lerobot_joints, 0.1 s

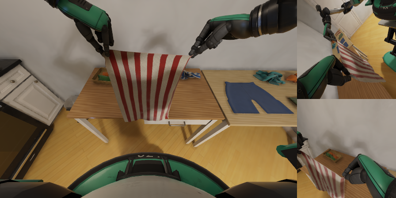R joints 49 75 -25 132 90 -63 57, 394 -144 1344, -1 58 -82, 99 13 9, 0, tips 7 44 124, 18 45 123, 6 44 64, -10 43 57, -22 42 51. L joints 73 52 -41 111 107 -91 -35, 393 138 1343, 18 0 -98, 3 100 1, 0, tips 14 -38 126, 17 -51 125, 7 -45 63, -10 -43 56, -22 -41 51. Torso joints 452. Base. Head 0 52. Camera 76 0 1504, 62 0 -79, 0 -100 0
{"right_j1.pos": 49.3, "right_j2.pos": 75.0, "right_j3.pos": -24.6, "right_j4.pos": 131.7, "right_j5.pos": 90.3, "right_j6.pos": -63.2, "right_j7.pos": 56.5, "right_grip.pos": 0, "right_thumb_x.pos": 7.5, "right_thumb_y.pos": 44.0, "right_thumb_z.pos": 123.5, "right_index_x.pos": 18.1, "right_index_y.pos": 44.6, "right_index_z.pos": 123.4, "right_middle_x.pos": 6.3, "right_middle_y.pos": 44.4, "right_middle_z.pos": 63.7, "right_ring_x.pos": -9.9, "right_ring_y.pos": 43.1, "right_ring_z.pos": 56.6, "right_little_x.pos": -21.7, "right_little_y.pos": 41.8, "right_little_z.pos": 51.3, "left_j1.pos": 73.0, "left_j2.pos": 52.3, "left_j3.pos": -41.0, "left_j4.pos": 111.1, "left_j5.pos": 106.9, "left_j6.pos": -91.1, "left_j7.pos": -35.5, "left_grip.pos": 0, "left_thumb_x.pos": 13.9, "left_thumb_y.pos": -37.5, "left_thumb_z.pos": 125.7, "left_index_x.pos": 16.6, "left_index_y.pos": -50.9, "left_index_z.pos": 125.4, "left_middle_x.pos": 6.7, "left_middle_y.pos": -44.7, "left_middle_z.pos": 63.0, "left_ring_x.pos": -10.1, "left_ring_y.pos": -42.6, "left_ring_z.pos": 55.9, "left_little_x.pos": -21.8, "left_little_y.pos": -41.5, "left_little_z.pos": 51.0, "t1.pos": 451.8, "forward.pos": 0.0, "left.pos": 0.0, "turn_left.pos": 0.0, "pan.pos": -0.1, "tilt.pos": 51.9}

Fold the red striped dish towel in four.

{"right_j1.pos": 49.1, "right_j2.pos": 75.2, "right_j3.pos": -24.5, "right_j4.pos": 131.8, "right_j5.pos": 90.5, "right_j6.pos": -63.0, "right_j7.pos": 56.4, "right_grip.pos": 0, "right_thumb_x.pos": 15.4, "right_thumb_y.pos": 51.1, "right_thumb_z.pos": 122.0, "right_index_x.pos": 18.9, "right_index_y.pos": 38.7, "right_index_z.pos": 121.1, "right_middle_x.pos": 6.3, "right_middle_y.pos": 44.4, "right_middle_z.pos": 63.8, "right_ring_x.pos": -10.0, "right_ring_y.pos": 43.2, "right_ring_z.pos": 56.6, "right_little_x.pos": -22.0, "right_little_y.pos": 41.7, "right_little_z.pos": 51.4, "left_j1.pos": 73.0, "left_j2.pos": 52.4, "left_j3.pos": -40.9, "left_j4.pos": 111.1, "left_j5.pos": 107.0, "left_j6.pos": -91.1, "left_j7.pos": -35.5, "left_grip.pos": 0, "left_thumb_x.pos": 16.6, "left_thumb_y.pos": -61.2, "left_thumb_z.pos": 116.8, "left_index_x.pos": 20.6, "left_index_y.pos": -31.5, "left_index_z.pos": 117.6, "left_middle_x.pos": 6.7, "left_middle_y.pos": -44.5, "left_middle_z.pos": 63.1, "left_ring_x.pos": -10.3, "left_ring_y.pos": -42.8, "left_ring_z.pos": 55.6, "left_little_x.pos": -21.4, "left_little_y.pos": -41.5, "left_little_z.pos": 51.0, "t1.pos": 451.8, "forward.pos": -0.1, "left.pos": 0.0, "turn_left.pos": 0.0, "pan.pos": 0.0, "tilt.pos": 51.9}
